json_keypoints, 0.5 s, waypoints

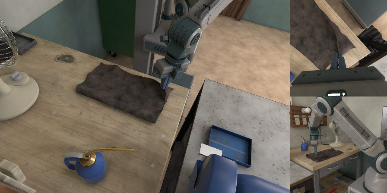R 101 -512 67, -9 -6 -99, 64 76 -10, 2. Camera 162 -979 590, -16 59 -79, 93 37 8
{"arm": {"points": [111.0, -504.0, 186.3, 93.6, -519.9, 68.1, 107.6, -503.3, 65.8]}}

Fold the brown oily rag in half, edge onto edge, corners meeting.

{"arm": {"points": [130.9, -496.0, 184.4, 107.4, -518.8, 68.3, 123.0, -500.7, 64.2]}}
